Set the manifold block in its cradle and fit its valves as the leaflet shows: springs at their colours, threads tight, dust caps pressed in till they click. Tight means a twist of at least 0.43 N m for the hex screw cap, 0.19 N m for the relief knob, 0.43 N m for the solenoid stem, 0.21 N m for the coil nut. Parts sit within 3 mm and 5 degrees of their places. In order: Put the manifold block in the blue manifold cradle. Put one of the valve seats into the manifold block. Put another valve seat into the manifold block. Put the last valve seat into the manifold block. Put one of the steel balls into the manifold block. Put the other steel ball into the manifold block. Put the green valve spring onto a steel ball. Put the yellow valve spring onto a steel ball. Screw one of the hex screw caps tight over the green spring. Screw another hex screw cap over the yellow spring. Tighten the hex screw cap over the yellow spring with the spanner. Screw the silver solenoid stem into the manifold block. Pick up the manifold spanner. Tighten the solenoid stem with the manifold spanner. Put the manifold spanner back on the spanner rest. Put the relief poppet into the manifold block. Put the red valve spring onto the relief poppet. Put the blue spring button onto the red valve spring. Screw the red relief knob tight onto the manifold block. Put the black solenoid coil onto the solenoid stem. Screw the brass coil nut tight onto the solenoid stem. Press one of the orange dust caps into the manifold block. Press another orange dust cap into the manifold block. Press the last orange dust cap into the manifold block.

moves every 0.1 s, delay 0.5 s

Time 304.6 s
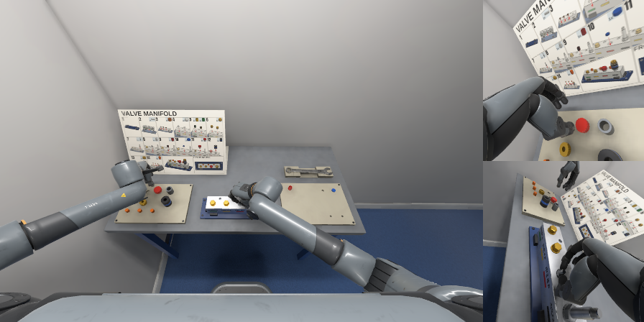C552 R498673334500600500421500562004t517530609i525557609m506545563r486543557e581617257 L402664354500600500550500414038t516481623i526426625m506426625r487459566e380581256 E500552

Rt500500499m500500506r500499505
Rr500500504
Rm500500503
hold
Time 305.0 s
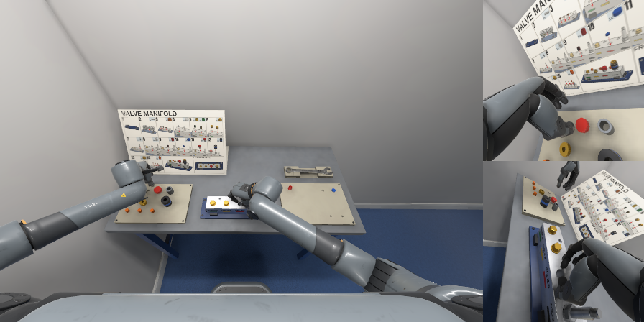C552 R498673334500600500421500562010t517527609i525562609m506545565r486543558e581617257 L402664354500600500550500414038t516481623i526426625m506426625r487459566e380581256 E500552

hold
hold
R500499500
R500496500
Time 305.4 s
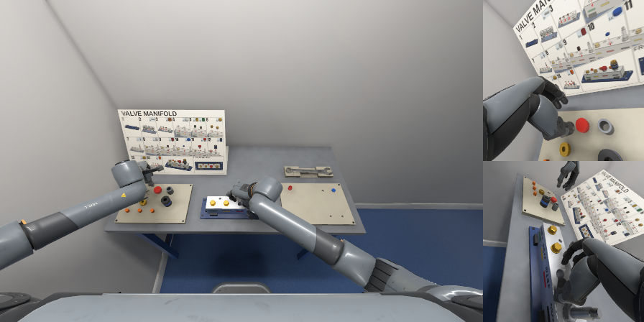C552 R498673334500600500421500562016t517524608i526569609m506544573r487540565e581617257 L402664354500600500550500414038t516481623i526426625m506426625r487459566e380581256 E500552

R500490500
R500483500
R500473500
R500463500
R507461503500503500500
R519468508499508500500
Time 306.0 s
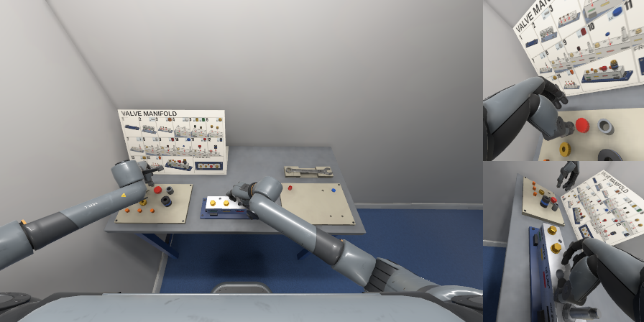C552 R498673334500600500421500562016t517524608i526569609m506543575r487540566e581617257 L402664354500600500550500414038t516481623i526426625m506426625r487459566e380581256 E500552

R530480512499513500500
R538492515500516500500
R542498517500517499500
R542500517500518499500
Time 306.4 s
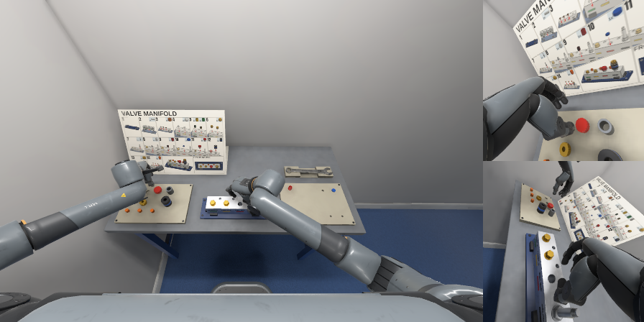C552 R498661334500600501421499562016t517524608i526569609m506543575r487540566e583616258 L402664354500600500550500414038t516481623i526426625m506426625r487459566e380581256 E500552

R542503517500518500500
R542508517500518500500
R542515517500518499500
R542523517500518499500
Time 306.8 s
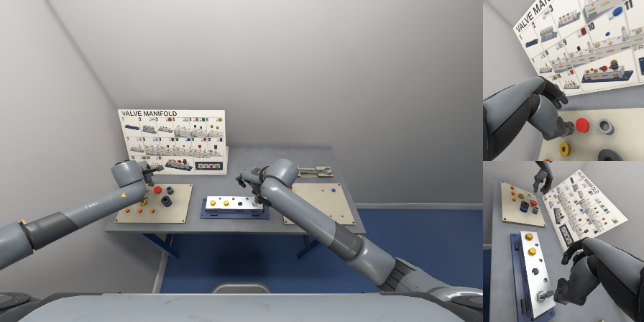C552 R510652338499600500433500575016t517524608i526569609m506543575r487540566e588614256 L402664354500600500550500414038t516481623i526426625m506426625r487459566e380581256 E500552

R541528516501518499500
R540530516501517499500
R538531516500516500500
R536530515500516500500
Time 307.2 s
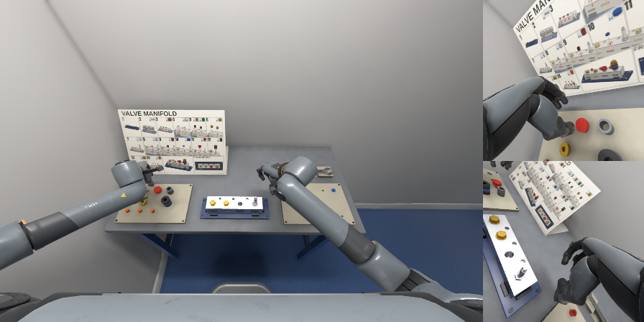C552 R528653346499600500456500590016t517524608i526569609m506543575r487540566e591614251 L402664354500600500550500414038t516481623i526426625m506426625r487459566e380581256 E500552

R529527511501513499500
R516524506501507499500
R506517502
R501508501
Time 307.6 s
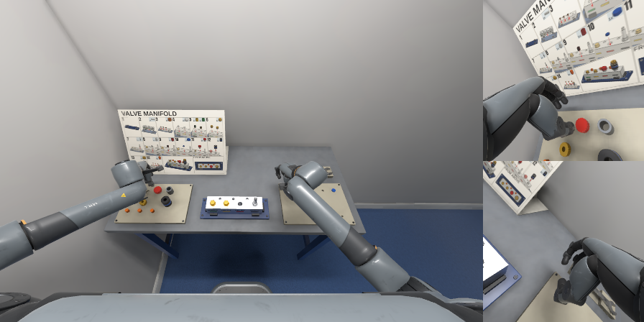C552 R544663352500600500478500598016t517524608i526569609m506543575r487540566e589616247 L402664354500600500550500414038t516481623i526426625m506426625r487459566e380581256 E500552

hold
hold
hold
hold
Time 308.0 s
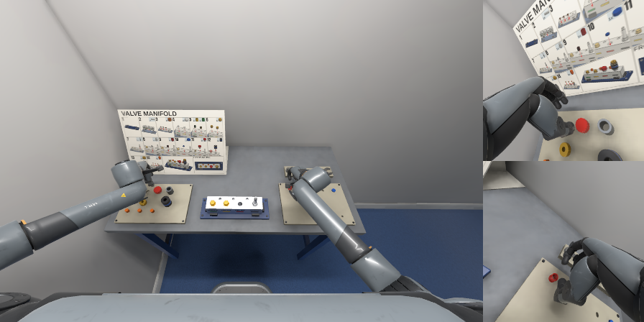C552 R558677358500600500499500600016t517524608i526569609m506543575r487540566e585617248 L401664354500600500550500414038t516481623i526426625m506426625r487459566e380581255 E500552

R499507500500501500500t500501499i500499499
R499513500t501504499i500496498m500500499r500500499
R499515500t500501500i500499500m500501500r500500501
R499513500t501503499i500497499m500500499r500500499
R500508500t501506498i500494498m500500497r500500497
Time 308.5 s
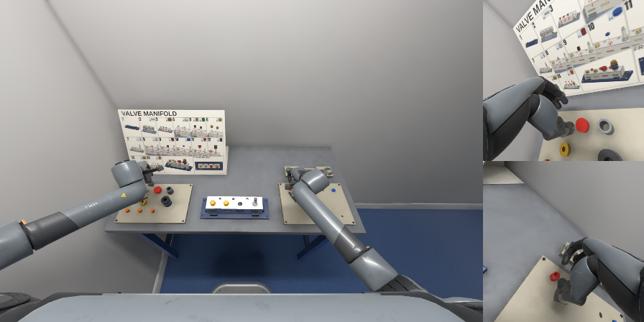C552 R559679359500600500499500600016t517524608i526569609m506543575r487540566e585617249 L402664354500600500550500414038t516481623i526426625m506426625r487459566e380581256 E500552

Rt500499500i500500501m500500501r500500501
Rt500502500i500498500m500500499r500500501
Rt499497502i500503502m500500502r500500502
Rt500500501i500498501
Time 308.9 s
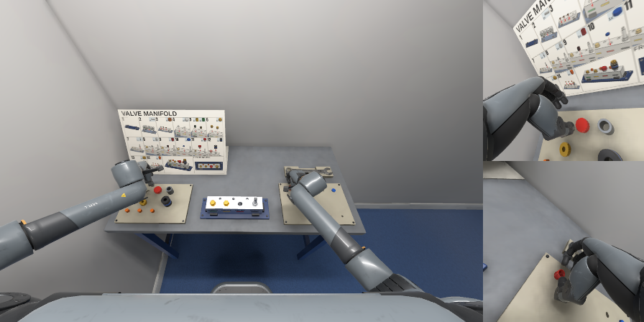C552 R558684359500600500500500600013t517526607i526567608m506544575r487540567e583618249 L402664354500600500550500414038t516481623i526426625m506426625r487459566e380581256 E500552

Rt500503501i500496501
Rt500504500
Rt500504500i500495500
Rt500498499i500499499
Rt500501499i500497498m500500499r500500499
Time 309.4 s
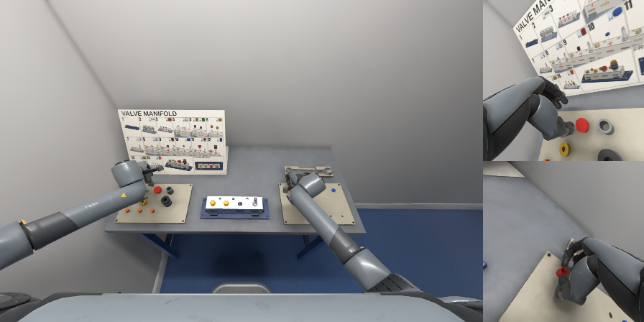C552 R558685359500600500500500600008t518529607i526564608m506544574r487540566e582618249 L402664354500600500550500414038t516481623i526426625m506426625r487459566e380581256 E500552

Rt501505498i500495497m500500497r500500497
Rt501507497i500494497
R500499500m500500497r500500497
R500494500t501507498i500493497m500500497r500500497
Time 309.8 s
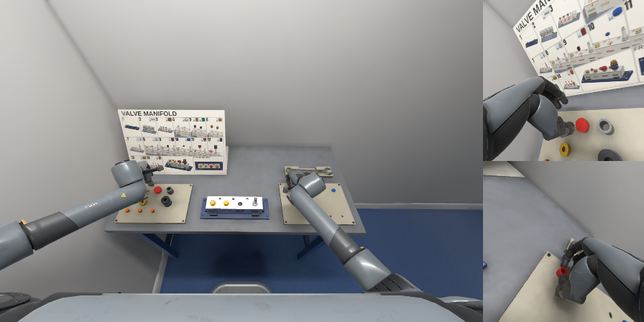C552 R558685359500600500500500600005t518531608i525560610m506544575r487540567e582618249 L402664354500600500550500414038t516481623i526426625m506426625r487459566e380581256 E500552

R500489500m500500497r500500497
R499483499500499500500m500500497r500500497
R496477498500498500500i499492497m500500497r500500497
R485472494500494500500
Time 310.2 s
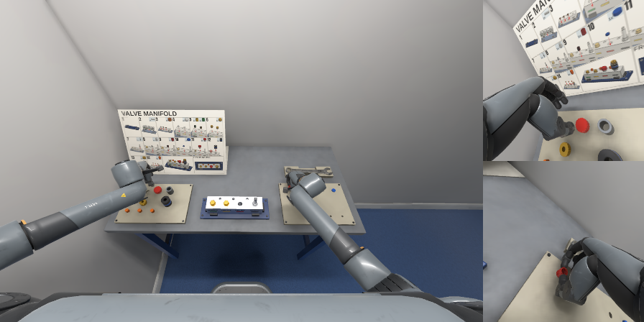C552 R558685359500600500500500600004t518531607i525559608m506544573r487540564e582618249 L402664354500600500550500414038t516481623i526426625m506426625r487459566e380581256 E500552

R474468489500489500500m500500497r500501498
R466466485500485500500
R462466484499483500500e512493503
R460467484499483500500i499493496m500501498r500501499
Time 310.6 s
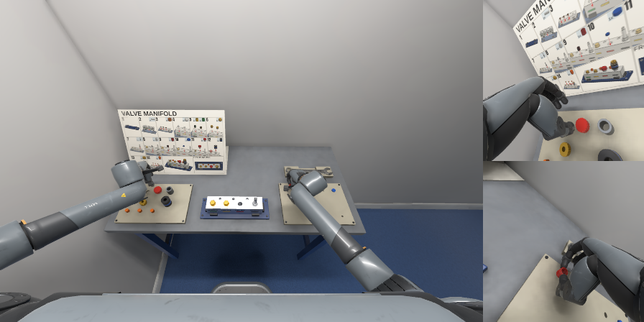C552 R558681359500600500499500600003t517532607i525559609m506544569r487540561e584618249 L402664354500600500550500414038t516481623i526426625m506426625r487459566e380581256 E500552

R460468484499483501500 L500500500
R458474483499482501500
R457482483500481500500
R457490482500481500500
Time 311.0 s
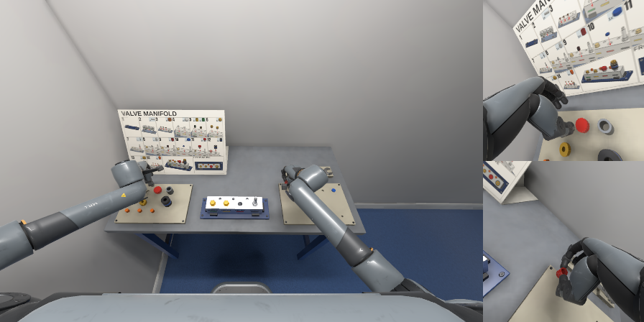C552 R549667354500600501485499599003t517531607i525558609m506544565r487541558e587617247 L402664354500600500550500414038t516481623i526426625m506426625r487459566e380581256 E500552

R457496482499481501500
R457499482499482501500
R459500483500482501500
R462502484500483501500
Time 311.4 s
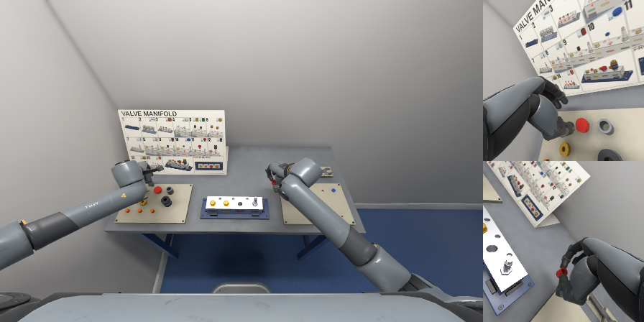C552 R531654347500600500460500592004t517531607i525558609m506545563r487542557e590615249 L402664354500600500550500414038t516481623i526426625m506426625r487459566e380581256 E500552

R467504486499486500500
R479510491499491500500
R491516496500496501500
R498518499
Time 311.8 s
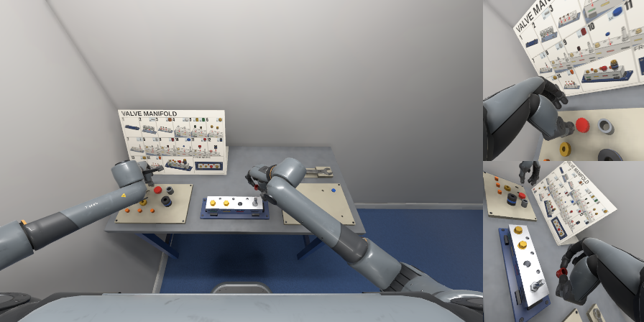C552 R512652339500600500436500577004t517531607i525558609m506545563r487542557e588615255 L402664354500600500550500414038t516481623i526426625m506426625r487459566e380581256 E500552

R501516499
R501515499
R500516500
R500516500
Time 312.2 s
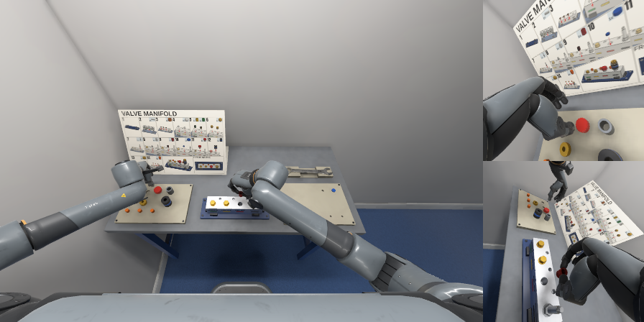C552 R499654333501600500422501562004t517531607i525558609m506545563r487542557e584615259 L402664354500600500550500414038t516481623i526426625m506426625r487459566e381581256 E500552

R500515500
R500513500
R500510500
R500507499
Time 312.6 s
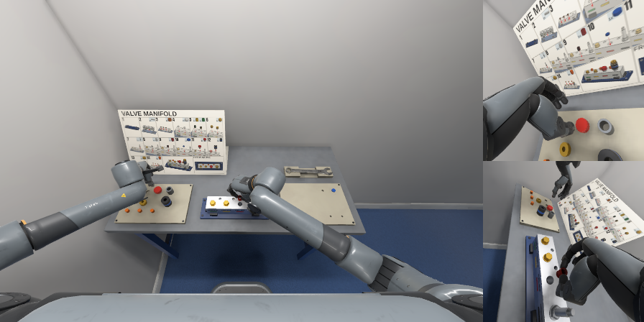C552 R498660333500600500421500562004t517531607i525558609m506545563r487542557e583616258 L401664354500600500550500414038t516481623i526426625m506426625r487459566e380581256 E500552

R501504500
R501502500
R500501500
R500501500
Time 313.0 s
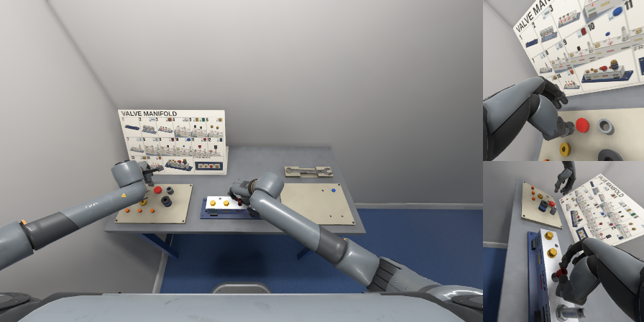C552 R498667333500600500421500562004t517531607i525558609m506545563r487542557e582616257 L402664354500600500550500414038t516481623i526426625m506426625r487459566e380581255 E500552

hold
hold
hold
hold
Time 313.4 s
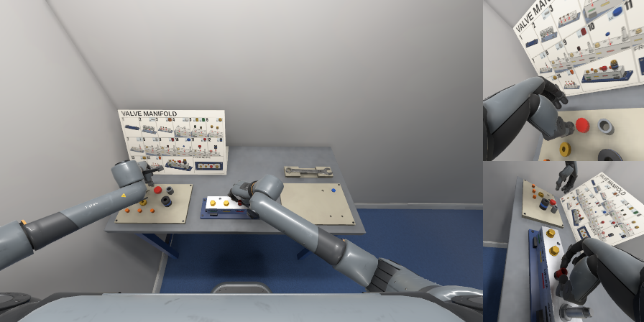C552 R498670333500600500421500562004t517531607i525558609m506545563r487542557e582617257 L402664354500600500550500414038t516481623i526426625m506426625r487459566e380581256 E500552

R500501501
R501503501
R501504501
R500504500
R500503500
R500503500
R500503500
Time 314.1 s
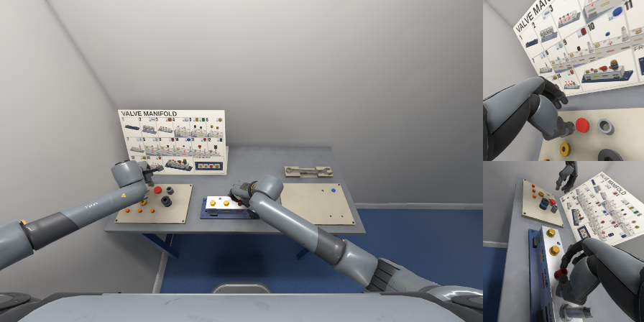C552 R498671333500600500421500562004t517531607i525558609m506545563r487542557e582617257 L402664354500600500550500414038t516481623i526426625m506426625r487459566e380581256 E500552

R500503500
hold
R500501499i499492495r500501499
hold
